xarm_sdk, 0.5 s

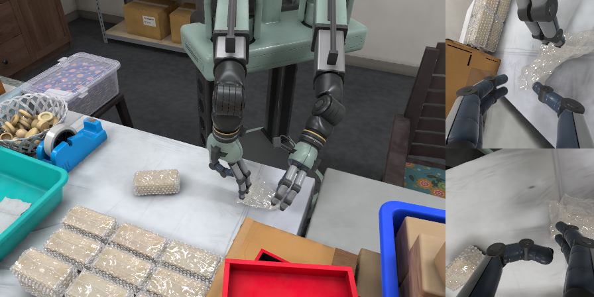R 482 -385 31, -7 -5 -100, 82 56 -8, 24, tips 0 26 99, 12 67 147, -12 68 147. L 607 -291 40, 38 -69 -61, -67 25 -70, 40, tips 0 30 146, 12 -27 147, -12 -28 147. Camera 1093 -623 692, -71 28 -65, 37 93 -1
right.set_servo_cartesian([482.3, -385.0, 30.9, -175.3, 0.1, 124.2])
right.set_gripper_position(162)
right.move_thumb(0.0, 26.2, 99.1)
right.move_index(11.5, 66.7, 147.0)
right.move_middle(-11.5, 68.1, 146.7)
left.set_servo_cartesian([606.8, -290.9, 40.4, -131.4, -21.8, -133.3])
left.set_gripper_position(270)
left.move_thumb(0.0, 29.5, 146.0)
left.move_index(11.5, -27.4, 146.7)
left.move_middle(-11.5, -27.7, 146.6)

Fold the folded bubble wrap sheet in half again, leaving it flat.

right.set_servo_cartesian([482.5, -383.8, 26.2, -173.9, 0.0, 124.4])
right.set_gripper_position(169)
right.move_thumb(0.0, 27.3, 101.9)
right.move_index(11.5, 69.1, 146.6)
right.move_middle(-11.5, 69.2, 146.5)
left.set_servo_cartesian([607.4, -294.3, 29.5, -131.4, -21.9, -133.3])
left.set_gripper_position(267)
left.move_thumb(0.0, 29.3, 145.9)
left.move_index(11.5, -27.9, 146.5)
left.move_middle(-11.5, -28.7, 146.4)
